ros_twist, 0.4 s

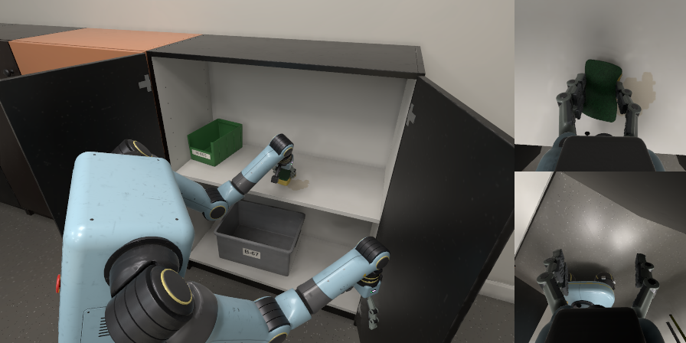R 628 -161 502, 0 0 -100, 0 -100 0, 104. L 674 401 639, 33 44 -83, 67 -73 -13, 48. Camera 139 -576 1336, 33 78 -53, 92 -39 -1

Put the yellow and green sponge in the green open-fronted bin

right_twist: {linear: {x: 0.000, y: -0.002, z: 0.000}, angular: {x: 0.00, y: 0.00, z: 0.00}}
right_gripper: {position: 0.104}
left_twist: {linear: {x: 0.000, y: 0.027, z: 0.030}, angular: {x: 0.01, y: -0.05, z: 0.06}}
left_gripper: {position: 0.047}
